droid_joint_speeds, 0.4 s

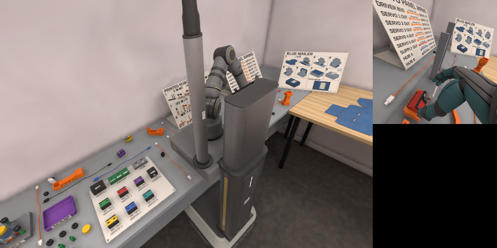R joints 65 44 -22 114 -51 -36 85, 196 -465 87, 51 -1 -86, -3 -100 0, 61, tips 13 2 105, 20 76 106, 6 76 105. Torso joints 585. Base. Camera -443 466 785, 66 -43 -62, -62 -78 -11

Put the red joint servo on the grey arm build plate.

[-0.04, 0.30, 0.04, -0.13, 0.27, -0.10, -0.18, 0.25, 0.000, 0.000, 0.000, 0.000, 0.000, 0.000, 0.000, 0.000, 0.000, 0.000, 0.000, 0.000, 0.000]
